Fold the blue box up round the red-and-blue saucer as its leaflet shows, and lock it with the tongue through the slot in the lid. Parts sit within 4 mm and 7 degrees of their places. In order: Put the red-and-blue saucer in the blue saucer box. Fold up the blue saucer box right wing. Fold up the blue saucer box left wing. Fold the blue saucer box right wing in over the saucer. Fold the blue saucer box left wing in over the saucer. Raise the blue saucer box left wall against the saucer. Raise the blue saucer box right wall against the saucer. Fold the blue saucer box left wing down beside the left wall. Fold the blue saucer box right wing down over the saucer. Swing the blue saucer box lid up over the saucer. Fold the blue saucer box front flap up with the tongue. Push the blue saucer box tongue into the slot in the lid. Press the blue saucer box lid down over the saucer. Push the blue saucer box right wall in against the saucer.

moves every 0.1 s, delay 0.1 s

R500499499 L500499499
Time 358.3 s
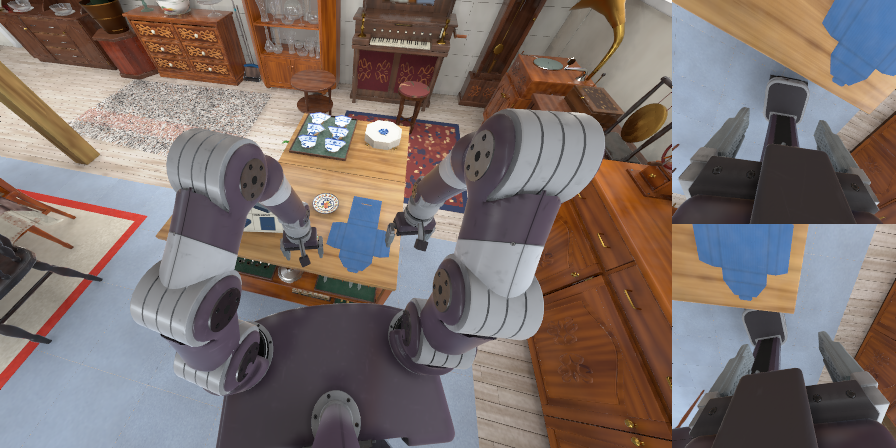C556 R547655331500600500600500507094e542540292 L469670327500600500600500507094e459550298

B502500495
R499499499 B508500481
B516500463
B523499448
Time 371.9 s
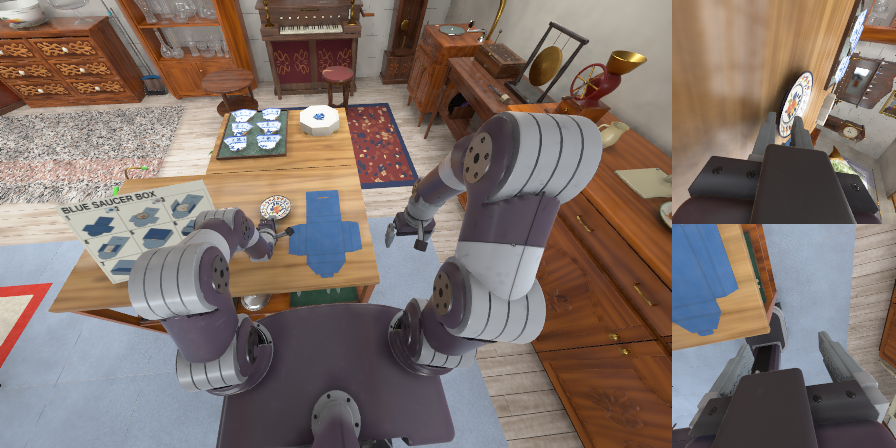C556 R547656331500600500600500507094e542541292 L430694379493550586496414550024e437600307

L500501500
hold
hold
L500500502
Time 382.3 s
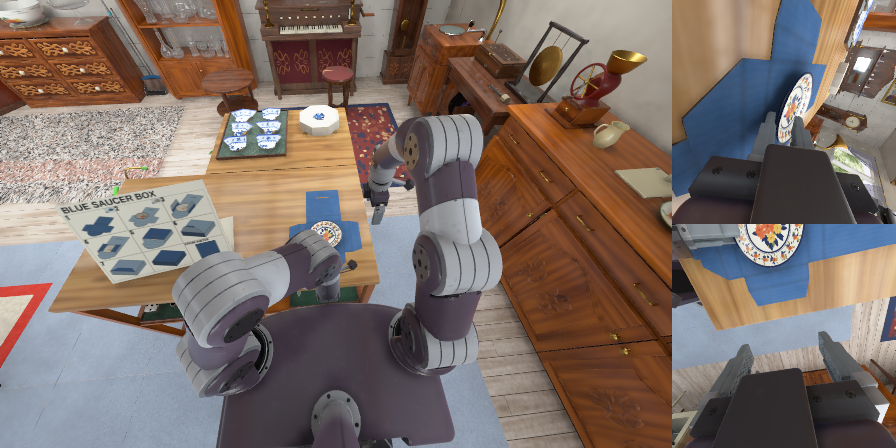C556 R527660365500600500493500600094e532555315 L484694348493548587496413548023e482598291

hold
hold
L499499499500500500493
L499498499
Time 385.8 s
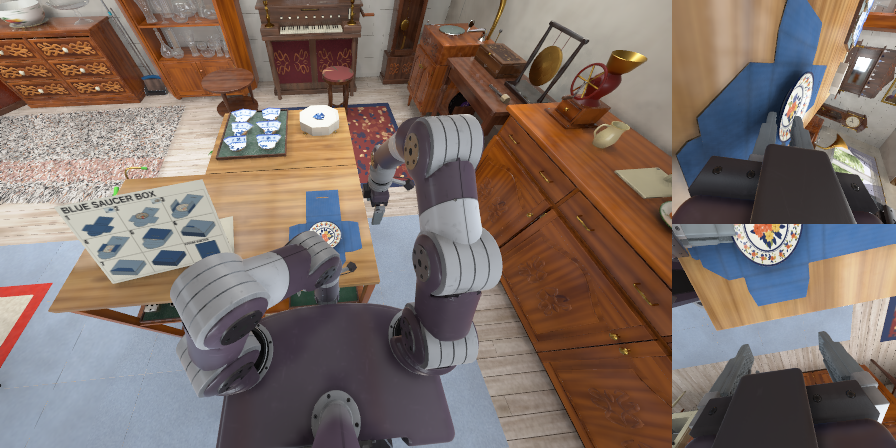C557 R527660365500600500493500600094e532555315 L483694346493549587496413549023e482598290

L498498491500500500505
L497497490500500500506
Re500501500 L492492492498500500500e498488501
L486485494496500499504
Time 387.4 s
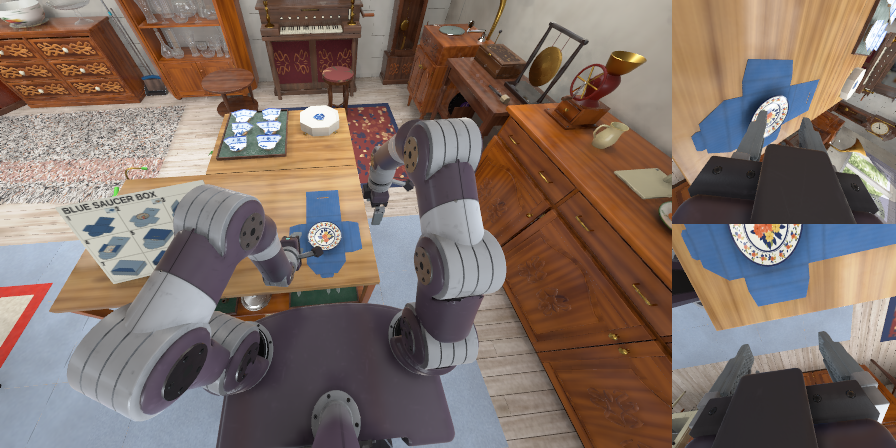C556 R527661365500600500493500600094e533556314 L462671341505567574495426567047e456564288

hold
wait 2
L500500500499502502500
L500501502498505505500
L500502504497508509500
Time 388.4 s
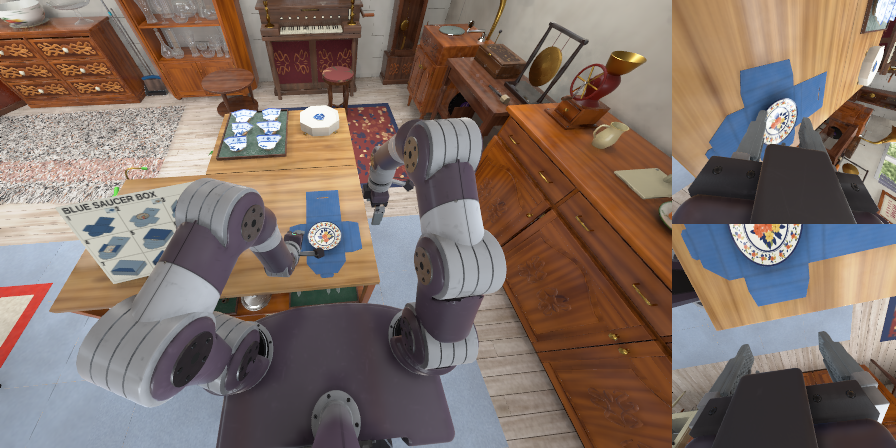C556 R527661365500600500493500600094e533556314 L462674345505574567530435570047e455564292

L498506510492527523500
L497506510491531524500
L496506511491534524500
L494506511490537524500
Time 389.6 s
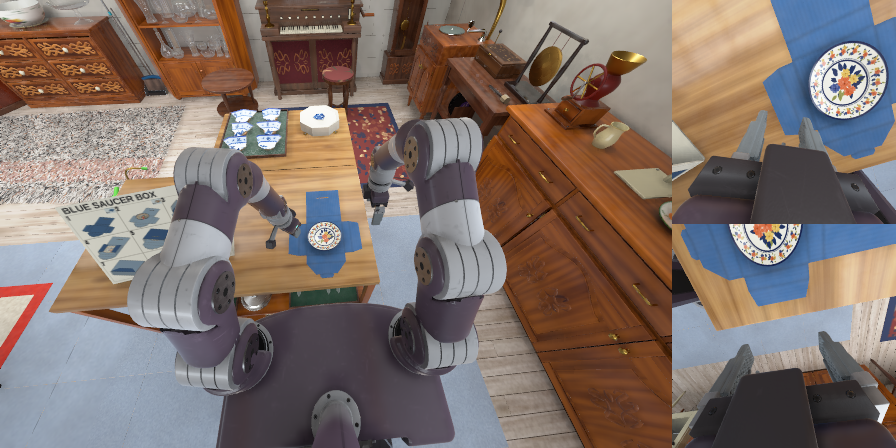C557 R527661365500600500493500600094e533556314 L451680357503597522579511440047e447564309

L483498502490539509500
Re500502501 L483497501491535507500e492503512
L485496501492532505500
L487497500493528503500
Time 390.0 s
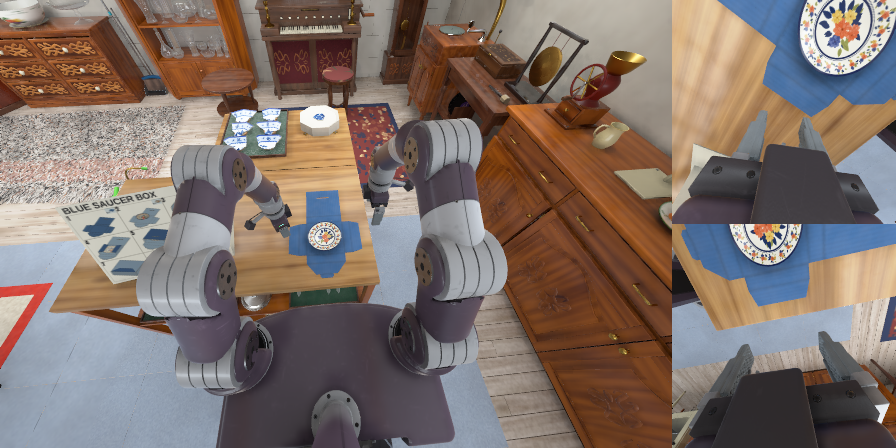C557 R527661365500600500493500600094e533557314 L444679358501600508537507407047e444566313

L489497500495523502500
L491497499496517501500
L493497499497512501500
L496498499498507501500
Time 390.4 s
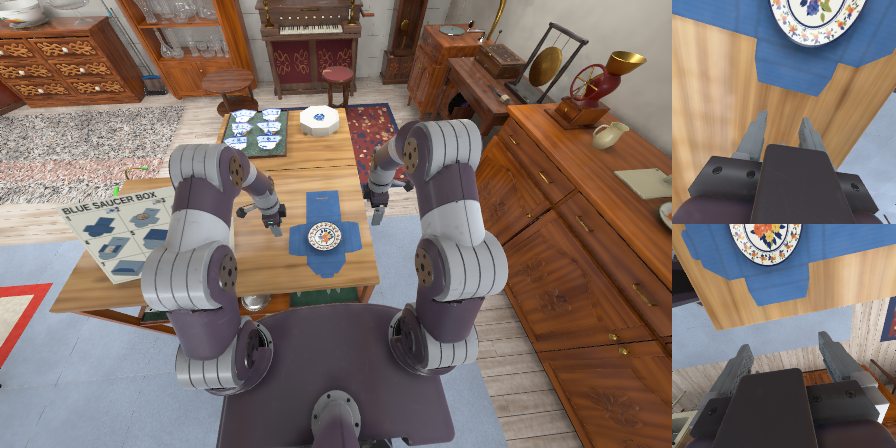C557 R527661365500600500493500600094e533557314 L440679359501600501510501401047e442567315

hold
L500499499
L500499499500500500500
hold
R500501499500500500491 L500500499
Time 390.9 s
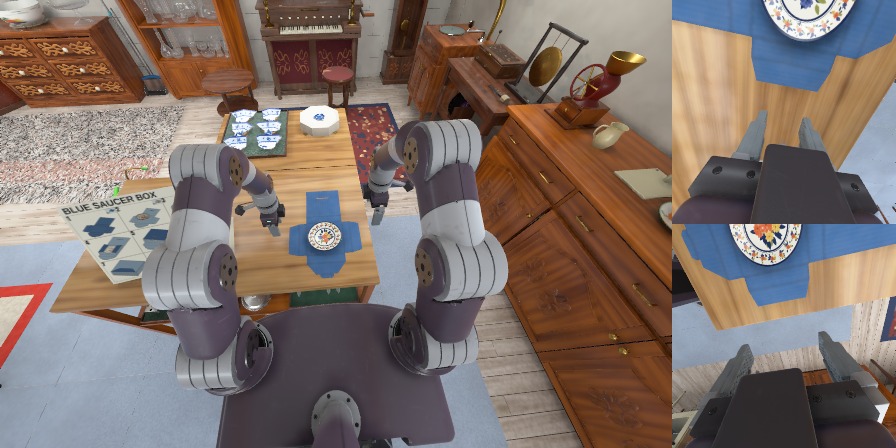C557 R527661365500600500493500600094e533557314 L440678359500600500508500400047e442567315

R499511499 L501506499
R497523499501500500489 L501513499
R497531500 L501517500
R498532500500500500491 L501517500
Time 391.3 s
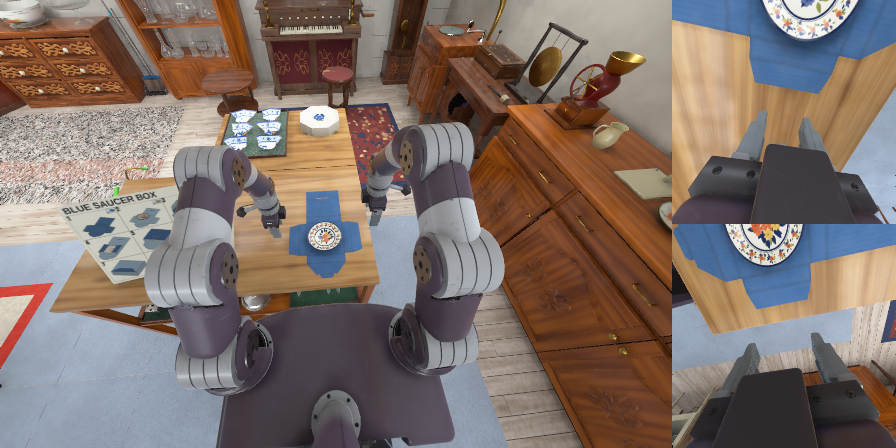C557 R526669365500600500493500600075e532561318 L440683359500600500508500400047e442570317

R498532499 L501515499
R498533498501500500490 L501514499
R498533498 L502515498
R498532498501500500491 L502516499
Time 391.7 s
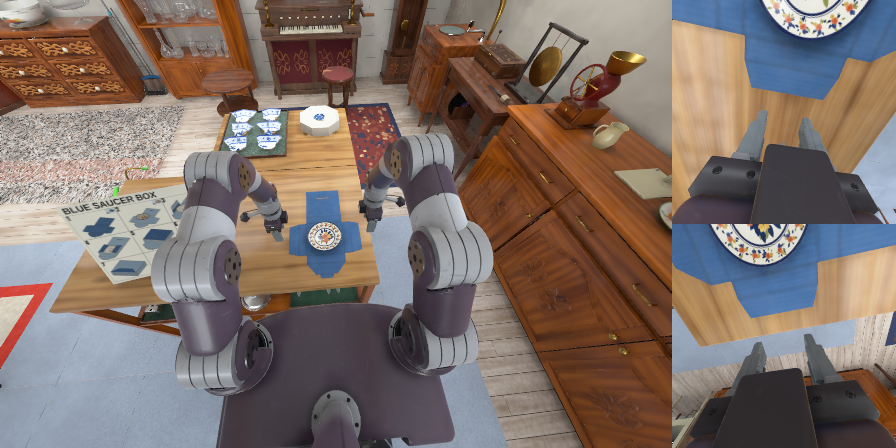C557 R525683365500600500493500600056e531570323 L440690359500600500508500400047e442575319

R498532497 L501517500
R498531498 L500517500
R499523498 L501514499
R499513499 L501509499
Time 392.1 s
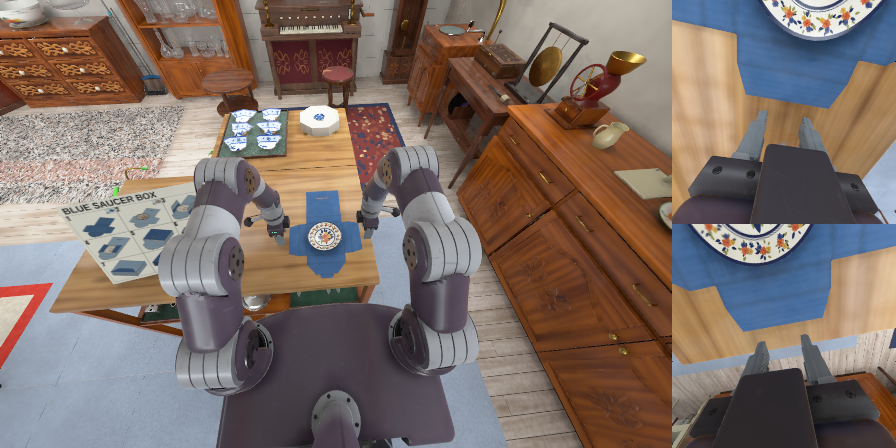C557 R524696364500600500493500600047e529579328 L441697359500600500508500400047e442580322

R499507498 L501505498
R499505499 L501504498
R500503499 L501503498
hold
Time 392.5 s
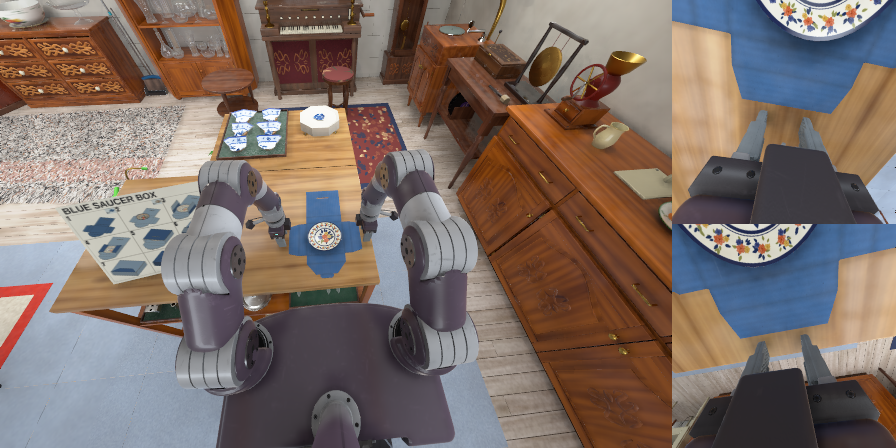C557 R524699364500600500493500600047e529581329 L441699359500600500508500400047e442582323

R500500499
hold
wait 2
R499501499 L501501500
R499503499 L502502500
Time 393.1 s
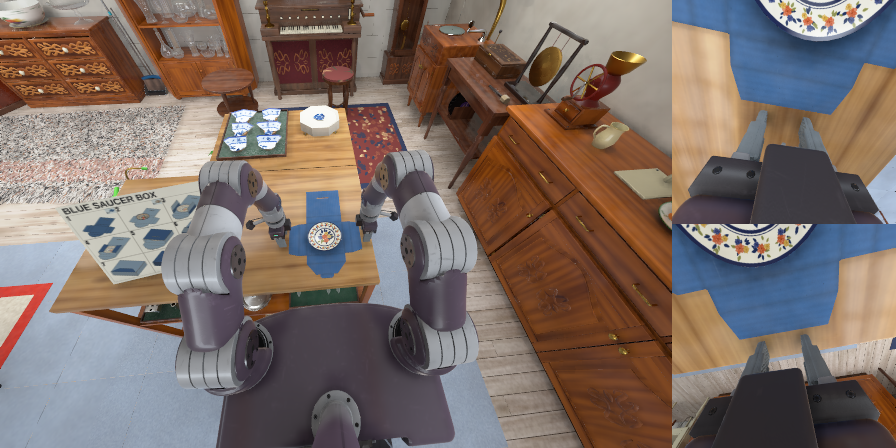C557 R524699364500600500493500600047e529582329 L441700359500600500508500400047e443582323

R499504499 L502503500
R499503499 L501502500
hold
hold
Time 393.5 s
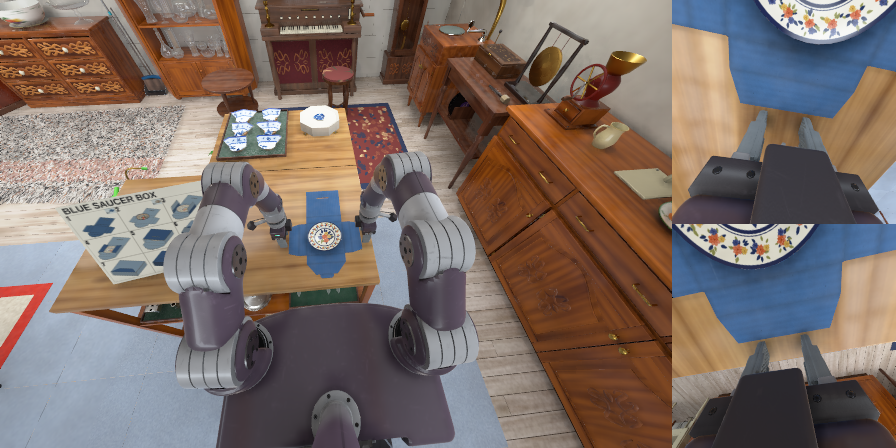C557 R523701364500600500493500600047e529583329 L442701359500600500508500400047e443583323

hold
hold
hold
L501499499
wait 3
R500501499 L500500499
L500501498
R500501499
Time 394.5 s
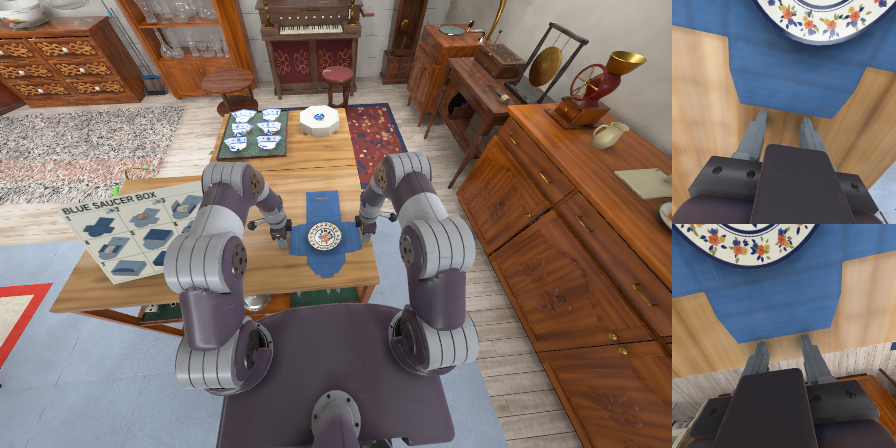C557 R523701364500600500493500600047e528583329 L442701359500600500508500400047e443583323

hold
hold
R499501500500500500500 L501501498
R498500500 L503500497
R497500500 L504501497
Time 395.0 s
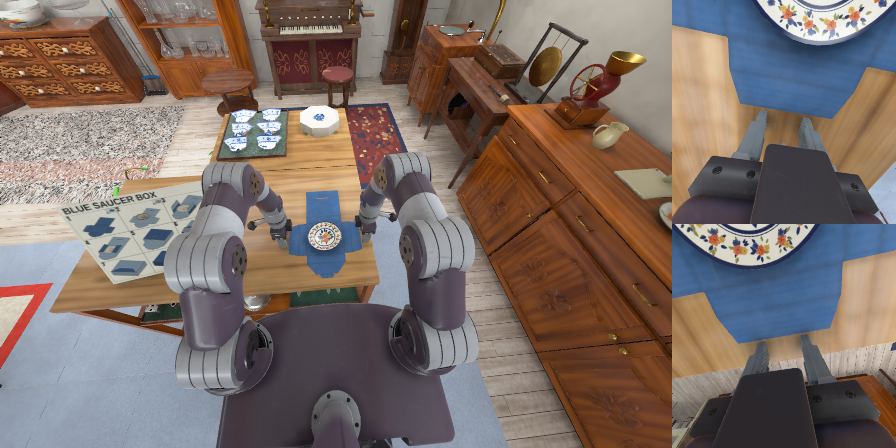C557 R523701365500600500493500600047e528583330 L442701359500600500508500400047e443583323

R497500500 L504501498
L503501499
R499500499
hold
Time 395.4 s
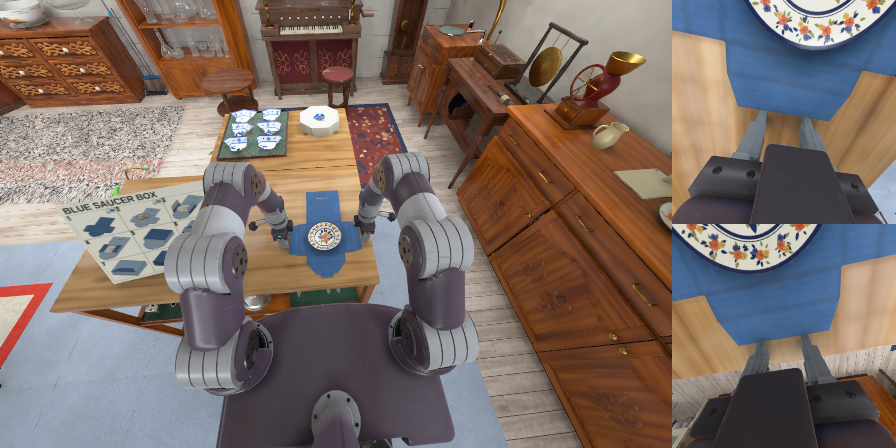C557 R522701365500600500493500600047e528583330 L443701358500600500508500400047e444583323

hold
R499499499 L501499500
R498497500 L502498501
R498496500 L502496501
R497494499 L502494500
R497494499 L502493499
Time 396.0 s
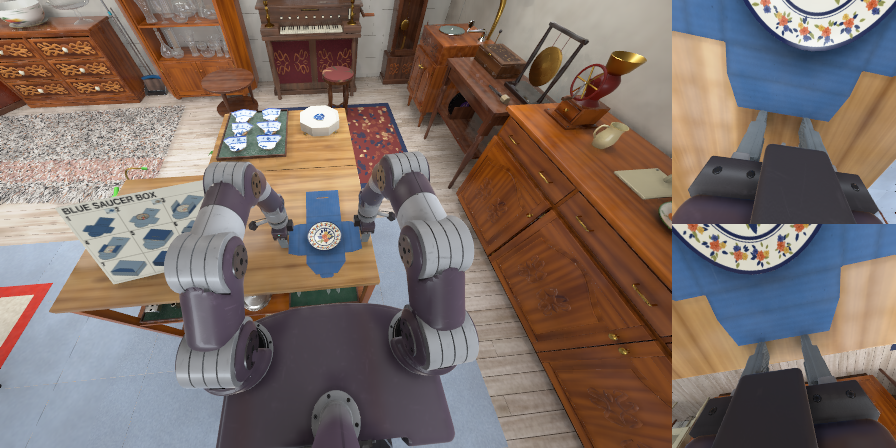C557 R522700365501600500493500600047e528582329 L443700358499600500508500400047e444582323

R497493499 L503493499
R497493498 L503493499
R497492498 L503493500
R496493498 L503493500
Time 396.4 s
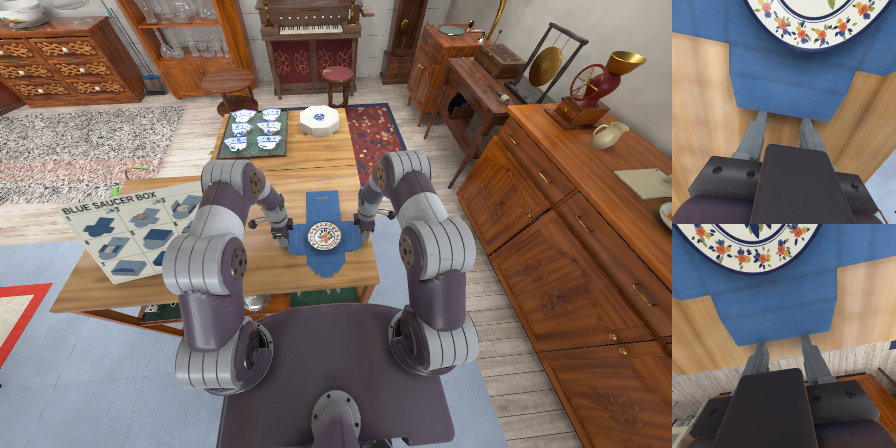C557 R522698365501600500493500600047e527580328 L444698358499600500508500400047e444580322

R495493499 L504493500
L504495500
hold
hold
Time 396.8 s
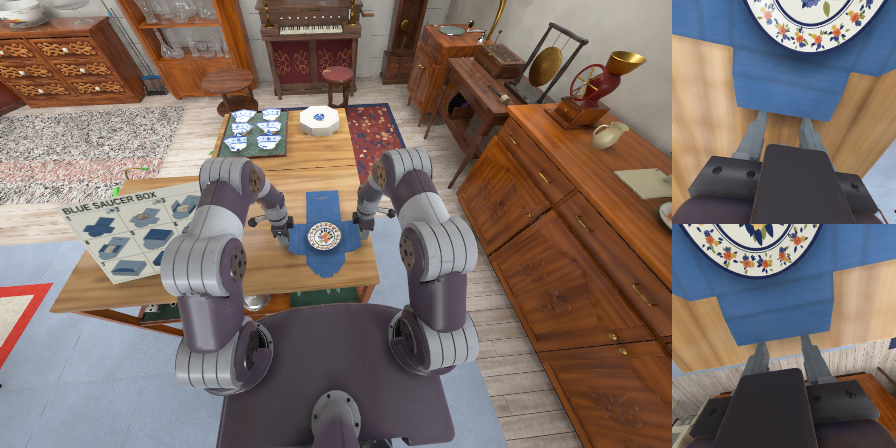C557 R521695365501600500493500600047e527579328 L444695359499600500508500400047e445579322

hold
R497497499 L503497500
R495494499 L504494501
R494492499 L505491501
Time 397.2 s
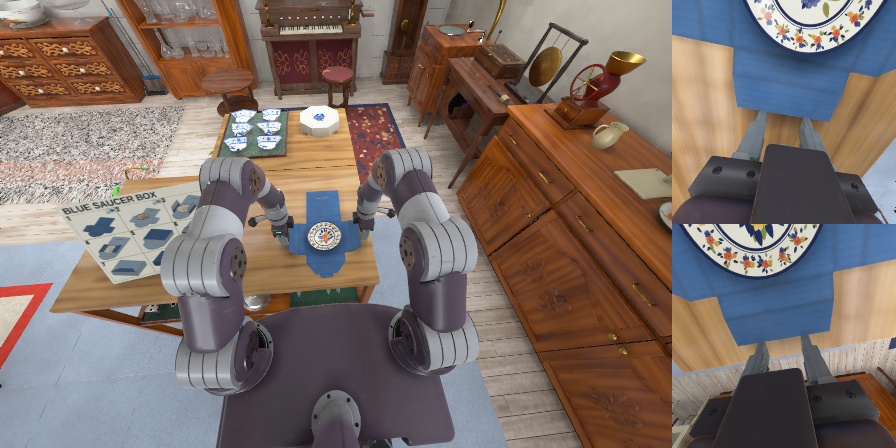C557 R521695365501600500493500600047e527578327 L444695359499600500507500400047e445578321

R494491498 L506491501
R493490498 L508491501
R492490498 L509491501
R491490499 L509491501
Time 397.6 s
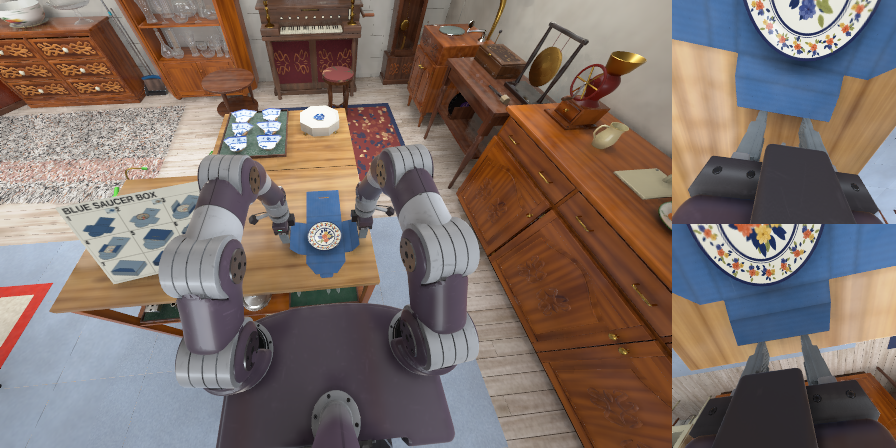C557 R519691364501600500493500600047e526576326 L447691359500600500507500400047e447576320

R491491499 L509491501
R490491499 L510491500
R490492499 L510492500
R490494498 L511493499
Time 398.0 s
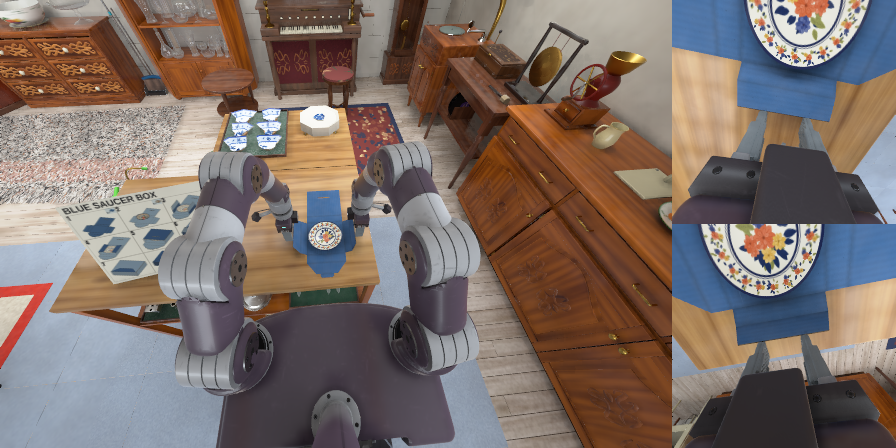C557 R515688364500600500493500600047e524573324 L450688359500600500508500400047e449574319

R491495498 L510494499
L507496499
hold
hold
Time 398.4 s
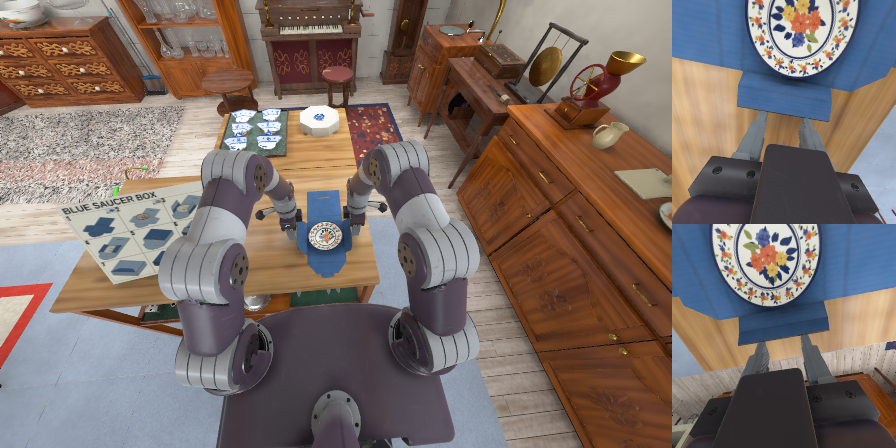C557 R512686364500600500493500600047e522573323 L453686359500600500508500400047e450573318

hold
R500504498 L501504500
R500509498 L502509501
R500513498 L503513501
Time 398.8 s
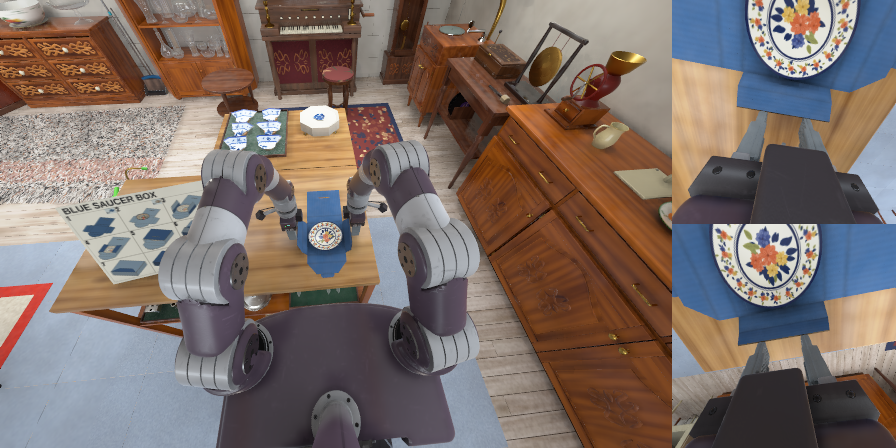C557 R512687364500600500493500600047e522574324 L454687360500600500508500400047e450574319

R500515499 L503516501
R499515499 L504516500
R498515499 L504514500
R497512499 L505512499
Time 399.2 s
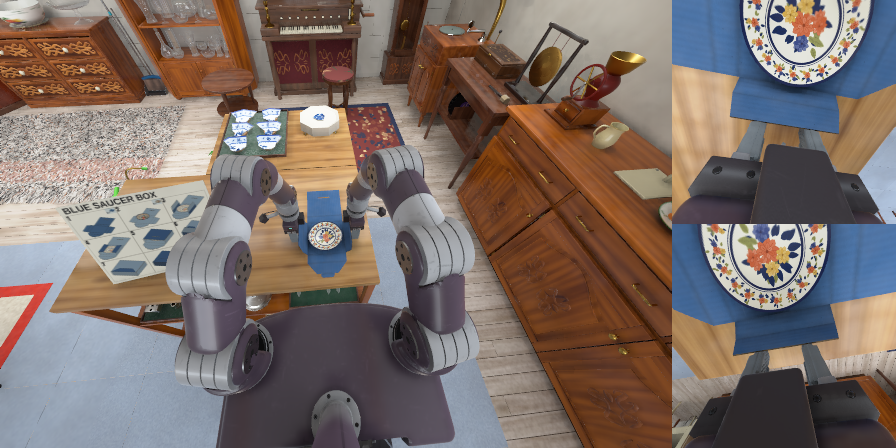C557 R512693364500600500493500600047e521579326 L455693360500600500508500400047e451579321

R496508499 L504508499
R496502499 L503503500
R496499499 L502500499
R496498499 L503497499
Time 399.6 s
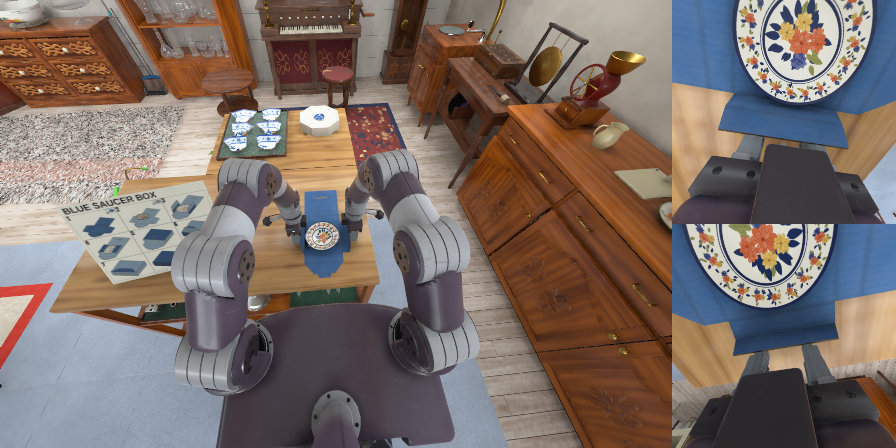C557 R510696364500600500493500600047e520580327 L456696360500600500508500400047e452581322

R495497499 L505495500
R495497499 L506495500
R494497499 L506496500
R493498499 L506497500
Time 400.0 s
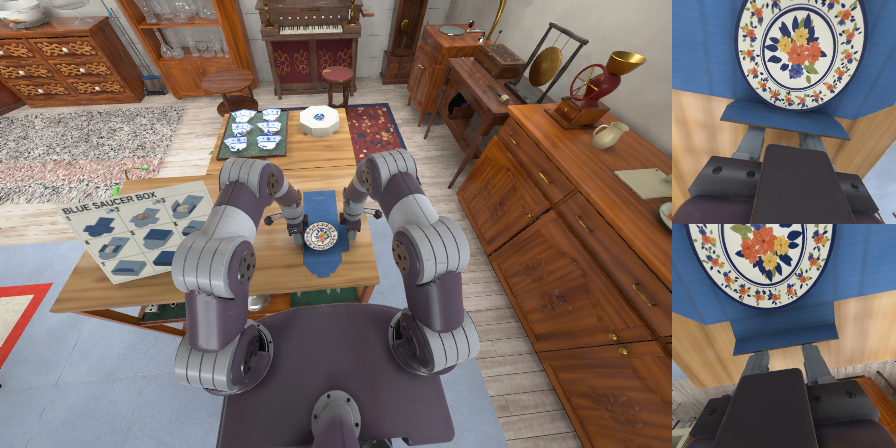C557 R509695364500600500493500600047e519580326 L458695360500600500508500400047e453580321

R493499499 L506498500
R494500499 L506499500
R494500499 L506500500
R495500499 L505499500
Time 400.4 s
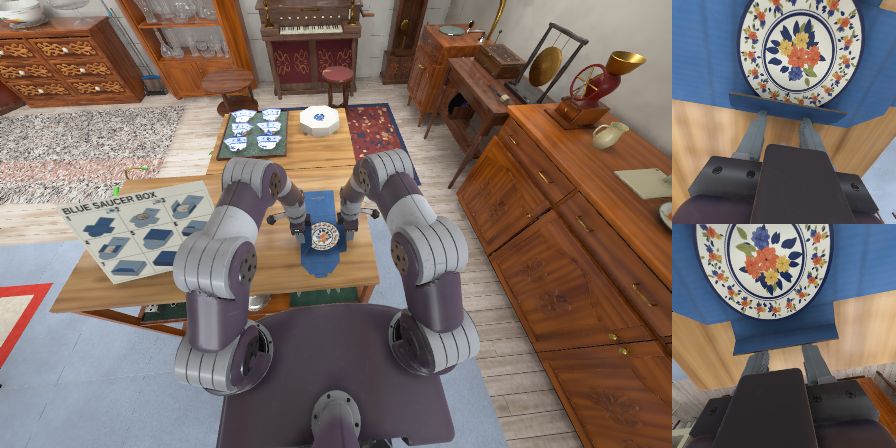C557 R506695363500600500493500600047e518580326 L461695361500600500508500400047e455580321

R495500499 L504498499
hold
hold
L501500499
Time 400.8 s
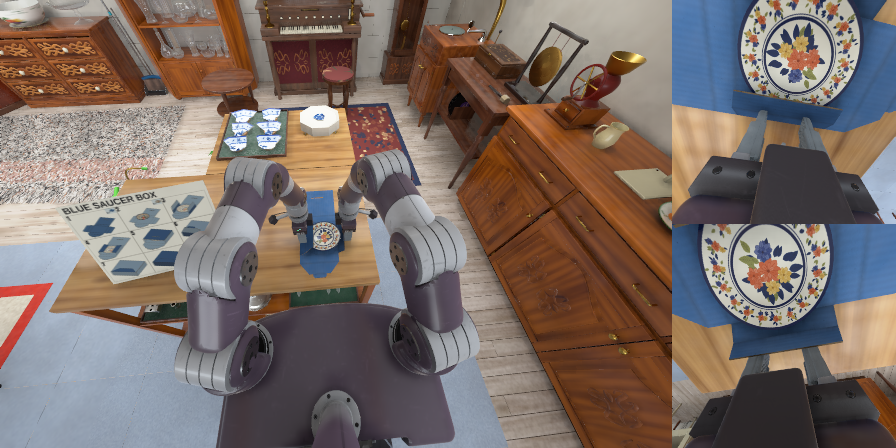C557 R505695363500600500493500600047e517580326 L462694361500600500508500400047e456580321

hold
hold
hold
R501499500 L497496500
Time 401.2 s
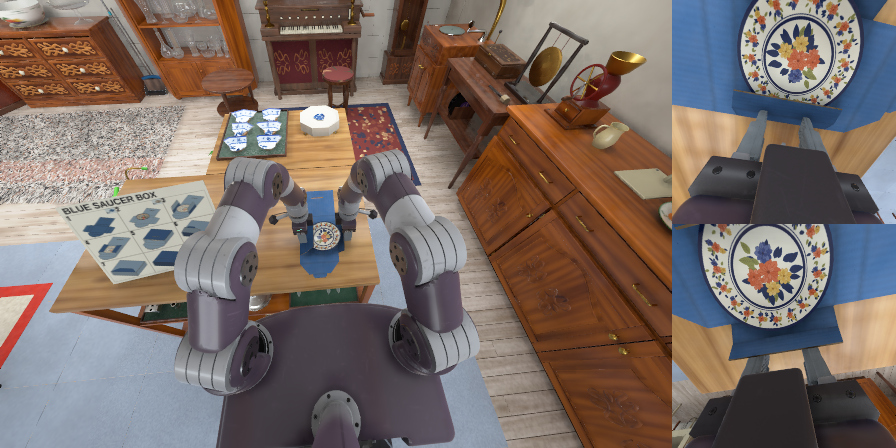C557 R505695363500600500493500600047e517580326 L462694361500600500508500400047e456580321

R503499501 L492492500
R505497500 L488488499
R507495499 L486486498
R509492499 L484483497
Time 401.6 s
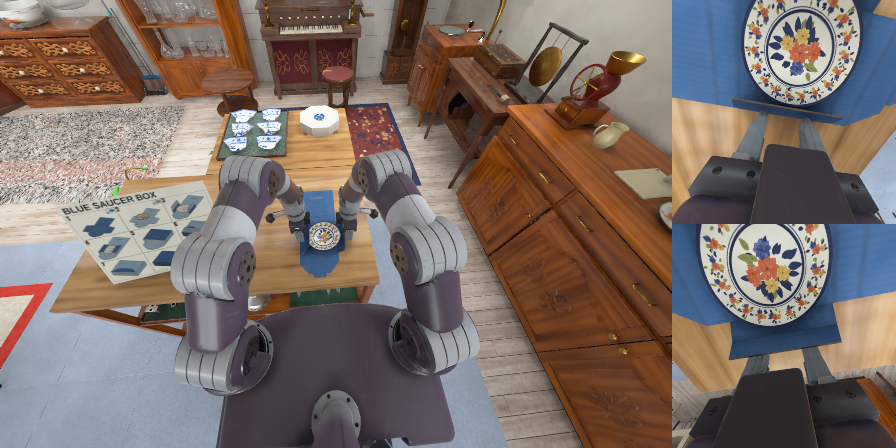C557 R506695364500600500493500600047e518579326 L458691361500600500508500400047e453576320

R510490499 L483479496
R508486500 L485475497
R505484500 L487474497
R503488500 L492483498
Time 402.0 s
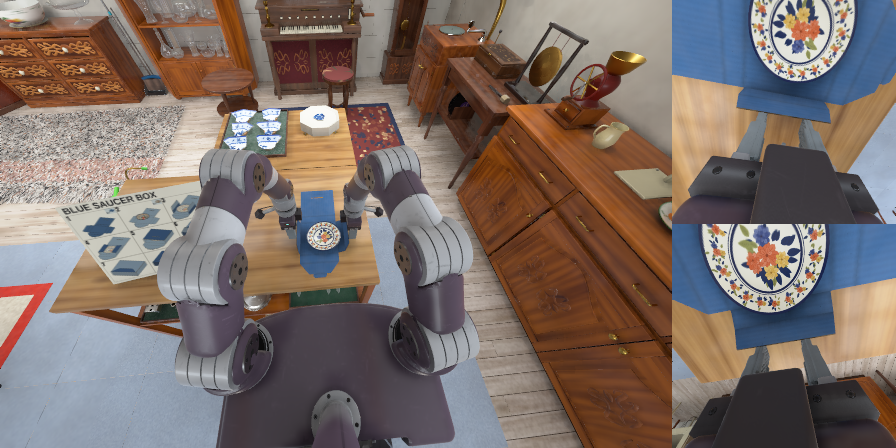C557 R510690364500600501493499600047e521575324 L452682360500600500508500400047e448569316

hold
L500499499
hold
R500499499
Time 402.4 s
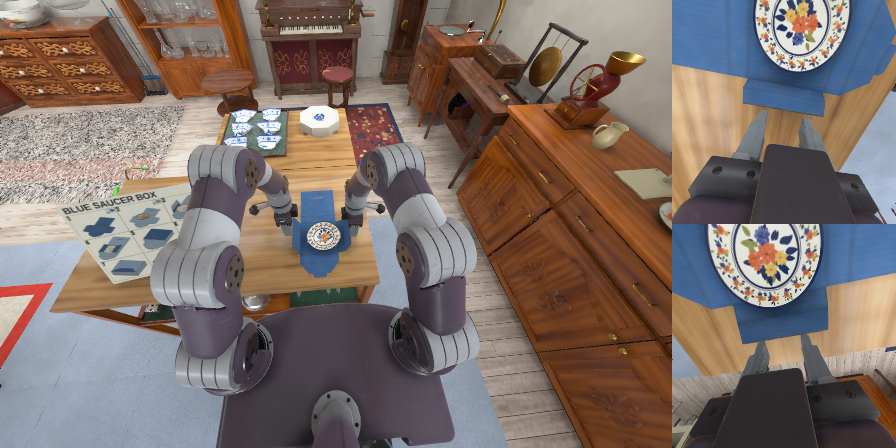C557 R510688364500600500493500600047e521574324 L450679360500600500508500400047e448568315

hold
R501500499 L502502499
R504504501 L505506500
R505507501 L505509501
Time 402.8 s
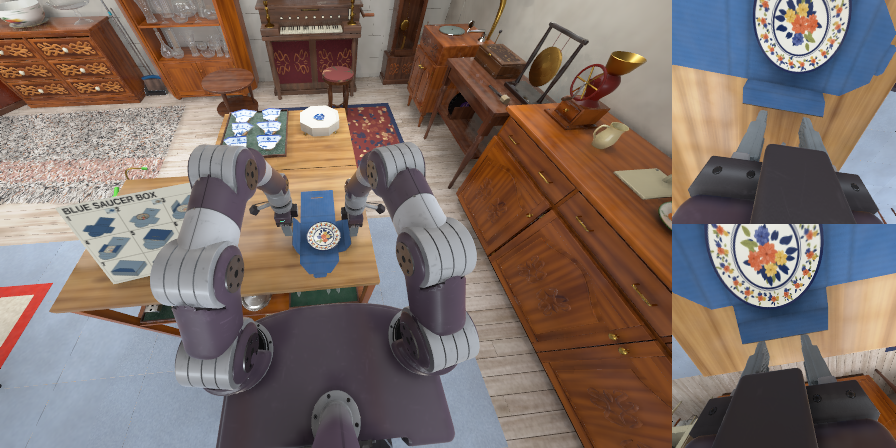C557 R511688364500600500493500600047e522575325 L451680360500600500508500400047e449569316

R503508499 L504510501
R501508498 L503509500
R500508499 L503507500
R500508500 L504506500
